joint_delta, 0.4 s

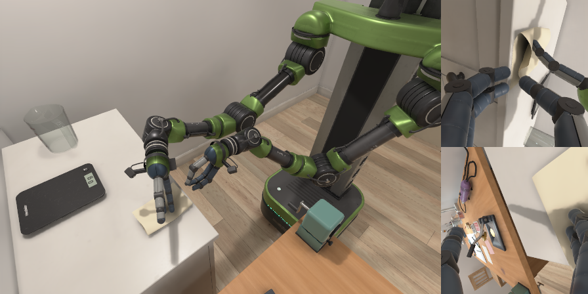R joints 1 60 52 -101 67 -65, 852 -36 850, 33 69 -65, -29 -58 -76, 126, tips 0 -75 146, 12 73 147, -12 73 147. L joints -38 31 93 -64 -42 -131, 729 -104 806, 86 0 -50, 50 0 86, 11, tips 0 14 146, 12 -14 146, -12 -14 146. Torso joints 258. Camera 931 300 1366, -45 -58 -68, -78 62 -1

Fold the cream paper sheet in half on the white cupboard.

R500499497505499494500t500500500i500503499m500504499 L539604474696360326499t500501500i500500500m500500500
